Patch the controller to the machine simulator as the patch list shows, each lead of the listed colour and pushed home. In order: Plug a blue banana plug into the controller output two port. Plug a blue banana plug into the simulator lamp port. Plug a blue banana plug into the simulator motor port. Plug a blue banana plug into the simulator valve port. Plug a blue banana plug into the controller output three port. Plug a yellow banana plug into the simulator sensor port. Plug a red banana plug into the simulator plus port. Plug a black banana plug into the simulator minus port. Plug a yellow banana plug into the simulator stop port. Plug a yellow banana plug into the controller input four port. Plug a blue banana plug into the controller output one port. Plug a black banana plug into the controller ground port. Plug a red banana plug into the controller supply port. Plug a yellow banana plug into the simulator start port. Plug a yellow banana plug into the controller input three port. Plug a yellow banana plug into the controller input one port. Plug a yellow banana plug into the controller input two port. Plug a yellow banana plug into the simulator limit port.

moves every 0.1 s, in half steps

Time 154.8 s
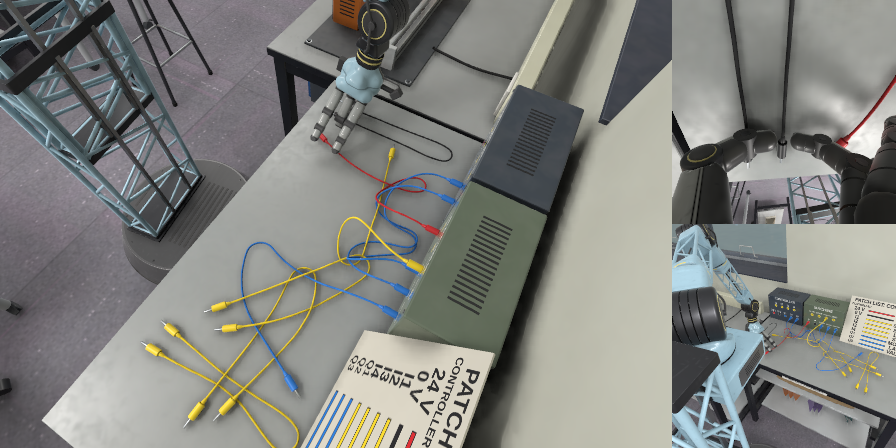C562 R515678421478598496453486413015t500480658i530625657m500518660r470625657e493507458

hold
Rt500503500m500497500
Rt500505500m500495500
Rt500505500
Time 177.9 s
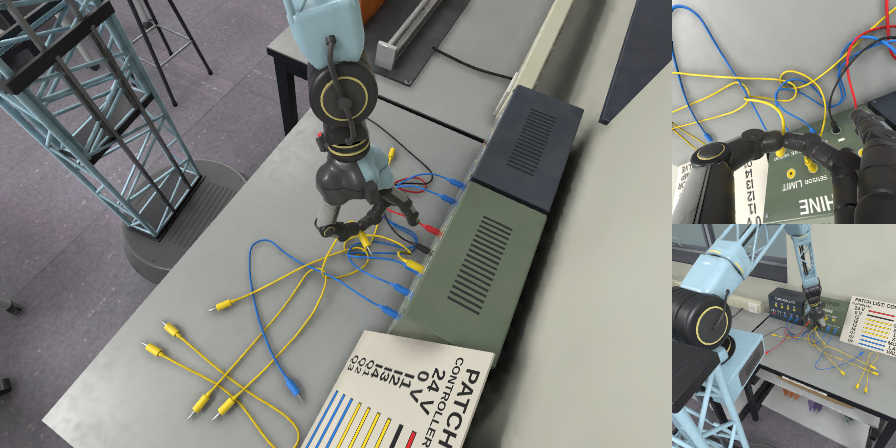C562 R519644322517596478586497552000t500488659i530595676m500507660r470595677e468473368

R555510515497446500500
R555516505496446498500
R553520499496446498500
R548522493496452498500
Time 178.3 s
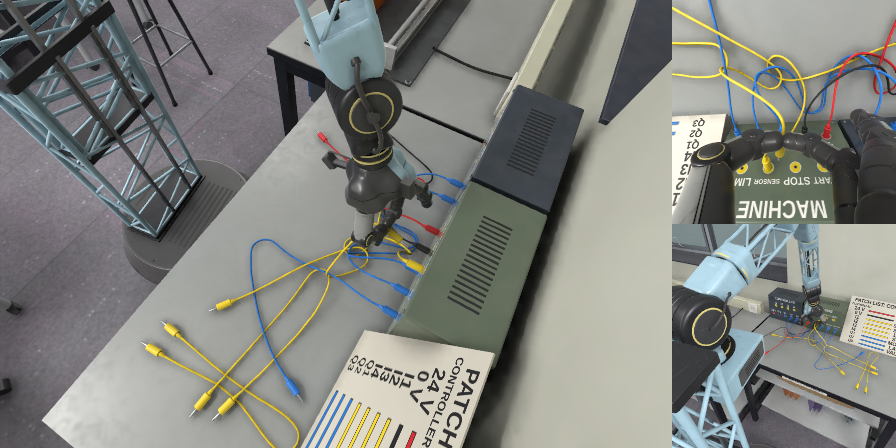C562 R531648323525595483558500582000t500488659i530595676m500507660r470595677e465479358

R537522486499460498500
R527518486500470497500
R517510489500480497500
R508504497
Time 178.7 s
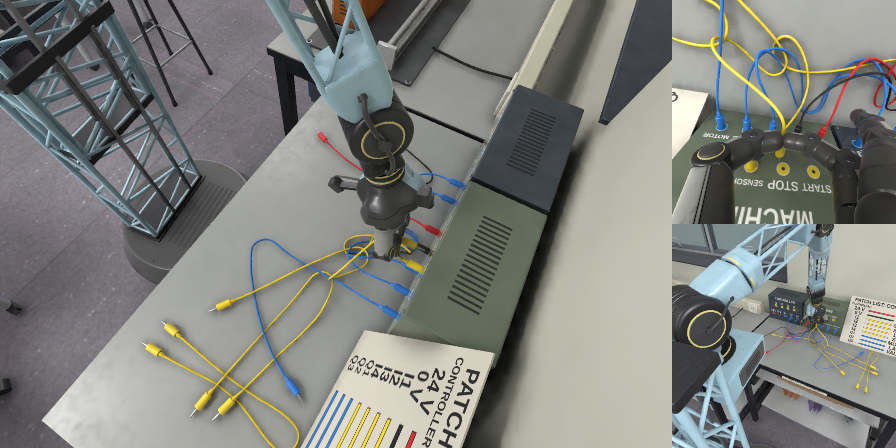C562 R537651320528595488540500592000t500488659i530595676m500507660r470595677e458487345

R504500499500498497500
Rt500514491i500499501m500479486r500499500
Rt500510493i500498501m500484490r500498501
Rt500508495i500497501m500489493r500497501
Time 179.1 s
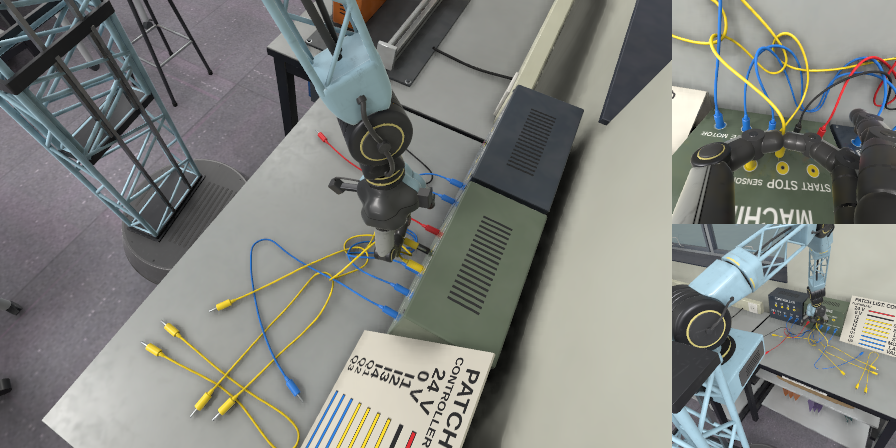C562 R537651320529595488540499592000t500488659i530594677m500507661r470593677e457487345

Ri500499500r500499500
Rm500488493r500500499
Ri500502499r500502499
hold
hold
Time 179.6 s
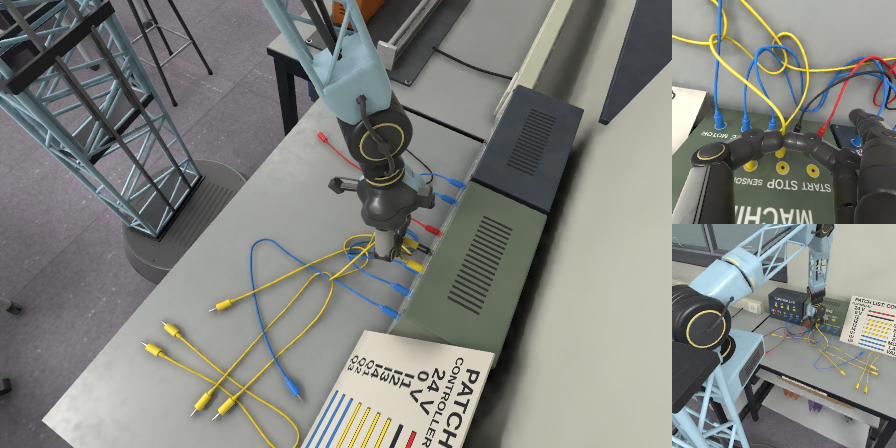C562 R537651320529595488540499592000t500488659i530594676m500507661r470594676e457487345

R502504503495500494500
R505504506493500488500
R508502514494500487500t500509494i500501500m500486491
R505500509494500487500t500511493m500484490
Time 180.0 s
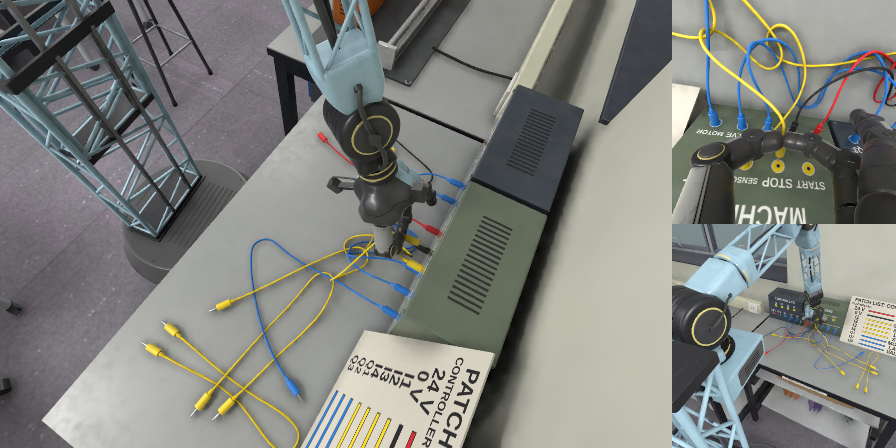C562 R538652322537592485540499592000t500488659i530595676m500507661r470594676e467485357

R504496499494500489500t500512492m500482488
Rt500513491m500480486
R502498499499500498500t500514490m500478485
Rt500515490m500477484
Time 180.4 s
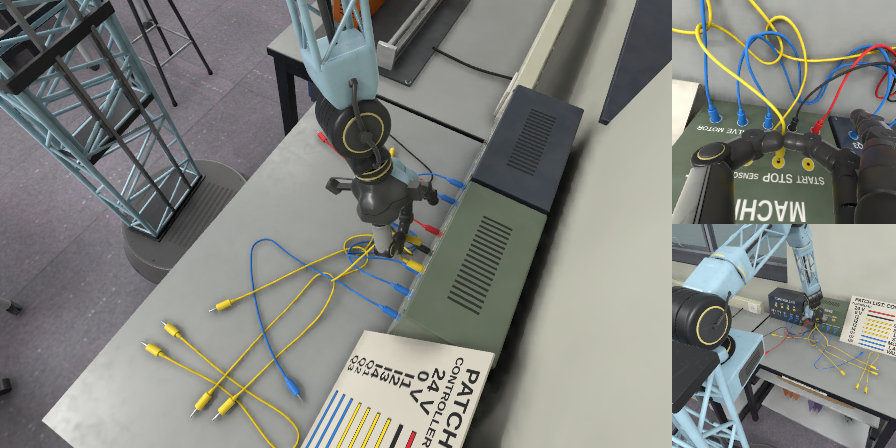C562 R538651322540590483540499592000t500488659i530595676m500507661r470594676e473485366

hold
Rt500513491i500499500m500480486
Rt500515490m500477484
Rt500514491m500479486
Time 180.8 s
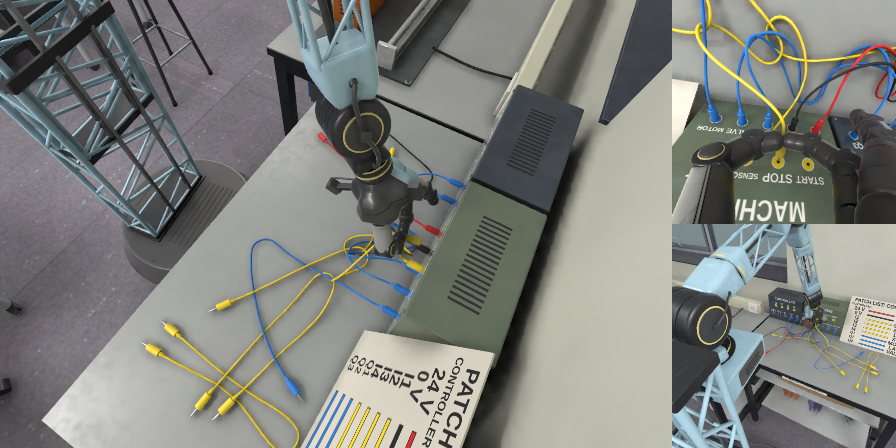C562 R538652322540590483540500592000t500488659i530594676m500507661r470594676e473485367

Rt500514490m500479485
Rt500511493i500499501m500483489r500499501
Rt500512492m500481488
Rt500514491i500501500m500479486r500499500
Rt500515490i500501500m500477484r500500499
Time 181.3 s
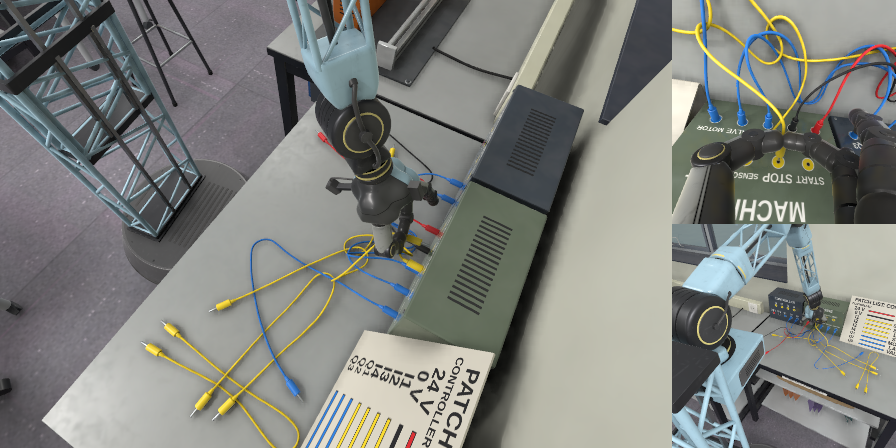C562 R538652322540590483540500592000t500488659i530593677m500507661r470593677e473485367

Rr500501499
R503496498
R505496496t500514491i500499500m500479486
R509498495t500513491m500480487
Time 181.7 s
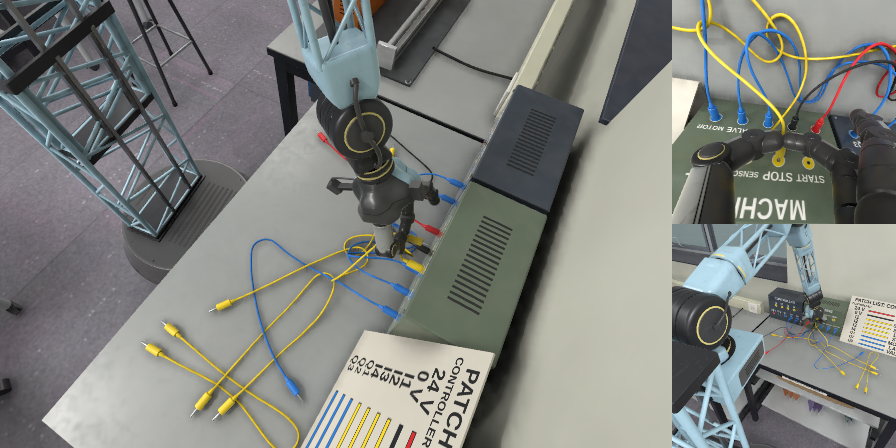C562 R539651321540590483540500592000t500488659i530594677m500507661r470594676e473484366

R509500495t500515490m500478485
R509498495i500501500m500477483
R506492498
R506490498
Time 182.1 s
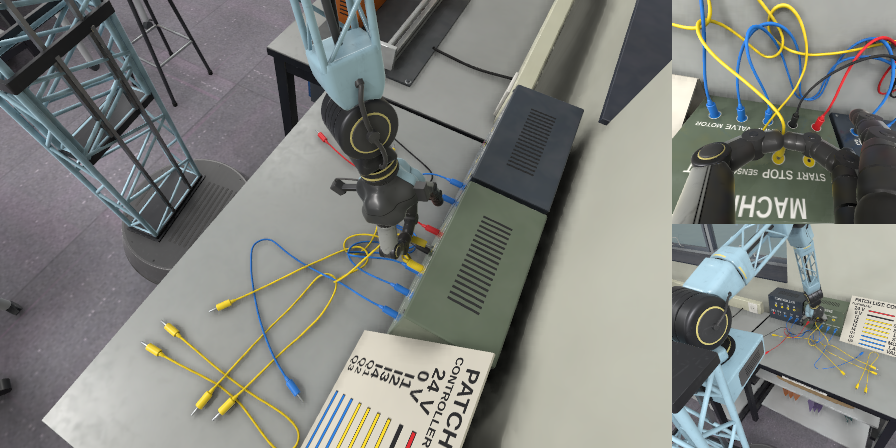C562 R541650321540590483540500592000t500488659i530595677m500507661r470594676e472484365

R508490497m500477484
R509492495
R512494493
R515496493
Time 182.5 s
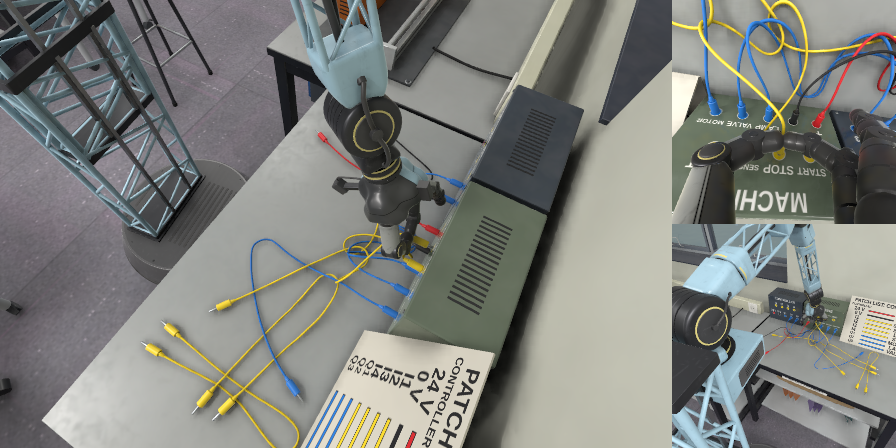C562 R541649320540590483541500591000t500488659i530595677m500507661r470594676e471484363

R517496492
R518496491
R520496489
R523496490
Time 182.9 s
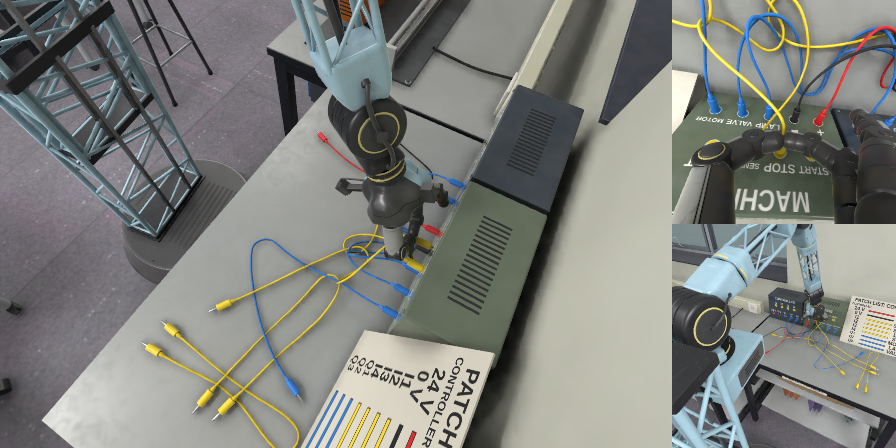C562 R542649319540590483541499591000t500489659i530595677m500507661r470594676e470485361

hold
R502502499500500500500t500515490
hold
hold
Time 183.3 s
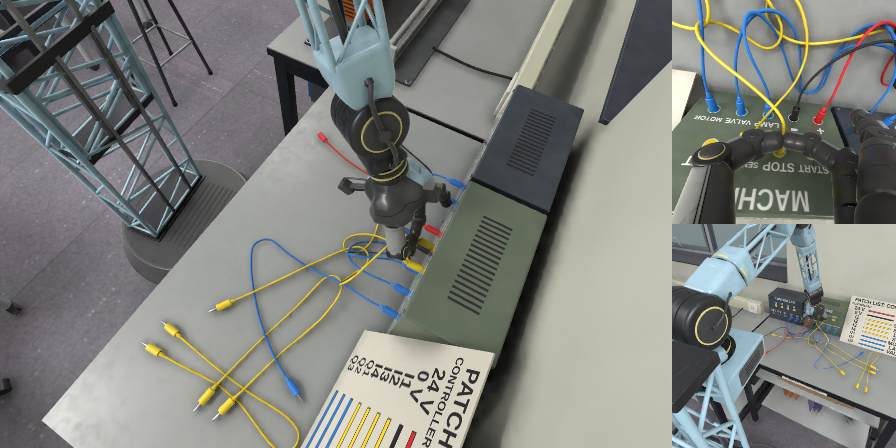C562 R544650320540590482542499591000t500488659i530595677m500507661r470594676e471485362

hold
hold
R497502500
hold
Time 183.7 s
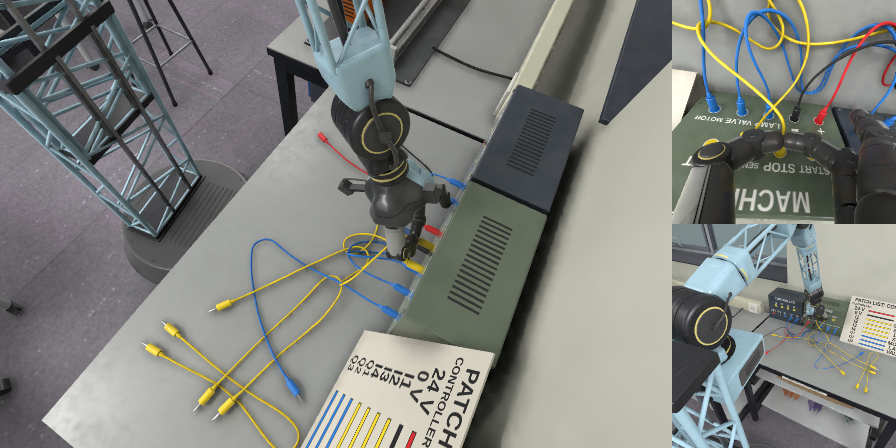C562 R543650319539590482542500591000t500489659i530595677m500507661r470594676e470485362

Ri500501499m500477484r500501500
R499500498t500507494i500509495m500487490r500509496
R499498498t500495498i500517491m500504496r500517491
R500490497t500487499i500522487m500515499r500522487
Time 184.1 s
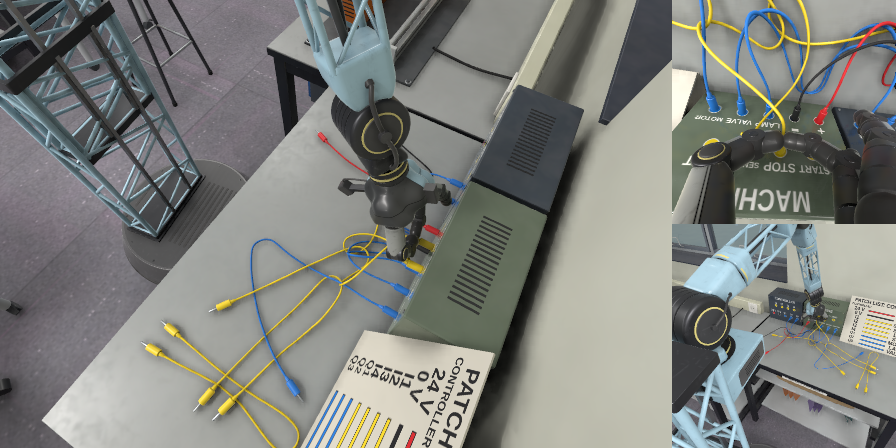C562 R543649319539590482542500591000t500488659i530602673m500508660r470602673e470485361

R502484499t500486499i500519487m500516499
R502476499t500485501i500512491r500515488
R496472501t500488501i500509492m500506501
R486466508t500496500
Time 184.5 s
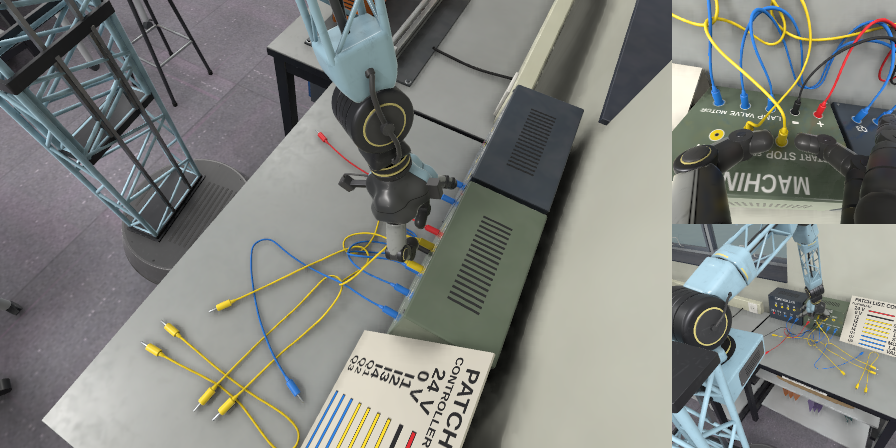C562 R543645319540590482542500591026t500474658i530622659m500523660r470622659e467481360

R476462514501502502500t500501500m500500501
R473462514502510503500m500499500
R466472509505522503500i500503497
R453480502505534503500i500503497
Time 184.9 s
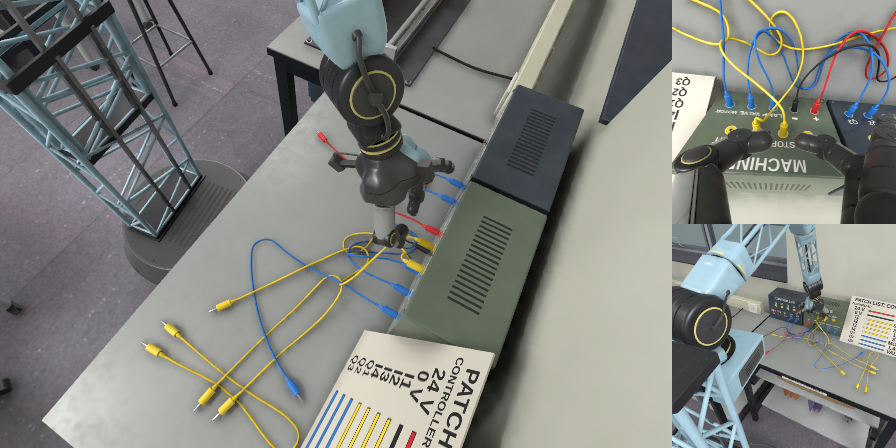C562 R537637321537591481549498587026t500474658i530620661m500523660r470624657e466472364

R436486497507544505500
R423496490508550504500t500501500i500503497
R416506478508554504500i500503497
R412512473508556504500i500503497
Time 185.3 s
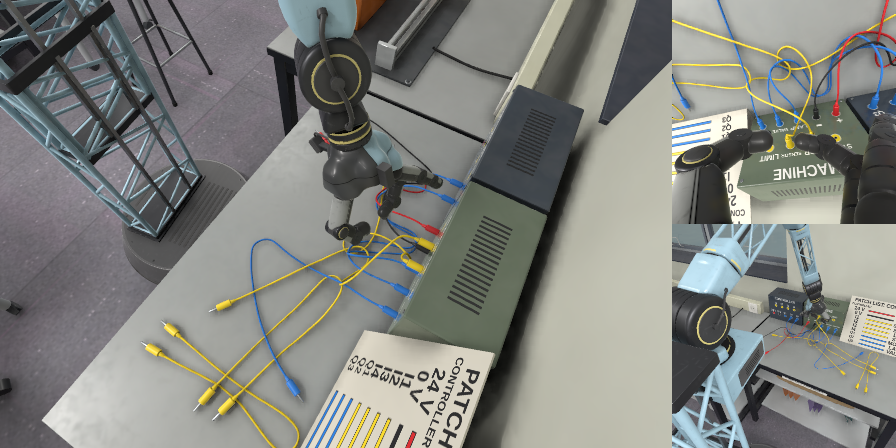C562 R521636319527593475577495563025t500475658i530618663m500523660r470624657e467467372

R411516471507554502500i500507494
R409520473507554502500
R409522473507554502500i500507494
R410524470506554501500
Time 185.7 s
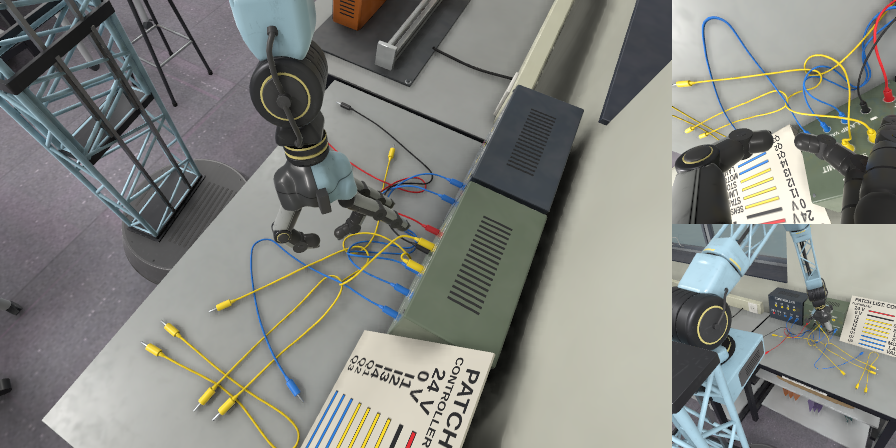C562 R501640313515595472596493526024t500475658i530624658m500523660r470624657e467468371

R413526467506554498500
R415530470506556498500
R418532471506556498500
R421536471506554498500
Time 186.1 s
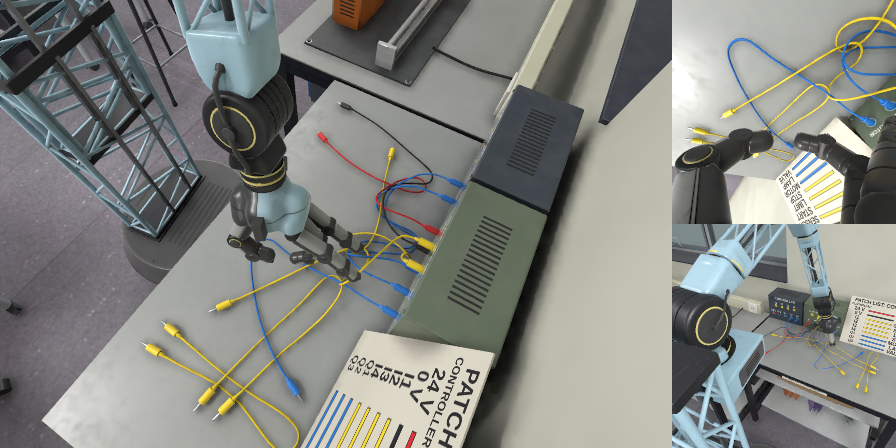C562 R481647306505596472598490483024t500475658i530625657m500523660r470624657e465472364

R425540473505554496500
R428544473505554496500
R432548475505554496500
R441552478503554495500
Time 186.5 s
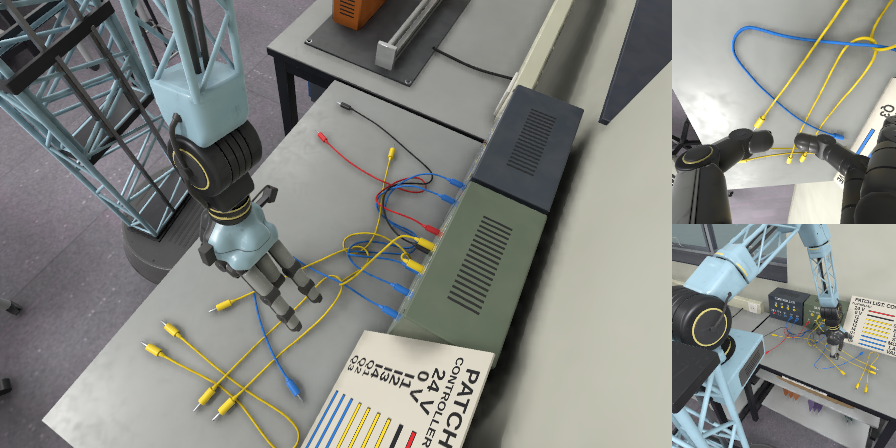C562 R465656300496597476582489444024t500475658i530625657m500523660r470624657e462480354

R451554480501552494500
R467552488501548494500
R482546494501542494500
R492536496499532496500
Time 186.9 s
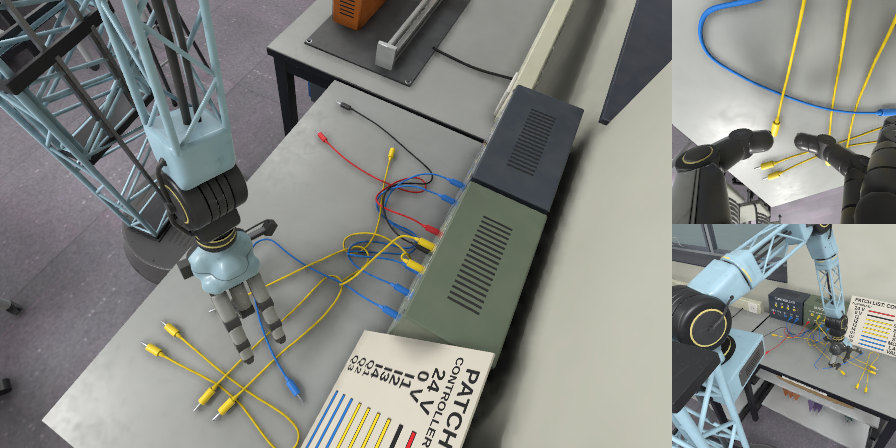C562 R458668297492597479555487418024t500475658i530625657m500523660r470624657e461490347

R494526499500522497500
R499512498502512499500
R497504500500504500500
hold
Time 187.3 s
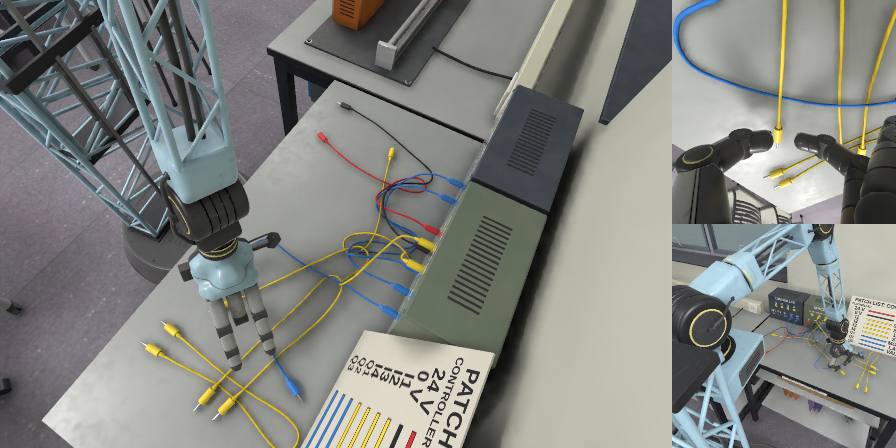C562 R457672297491598480546486412024t500475658i530625657m500523660r470624657e461494346

R501498502
hold
hold
hold
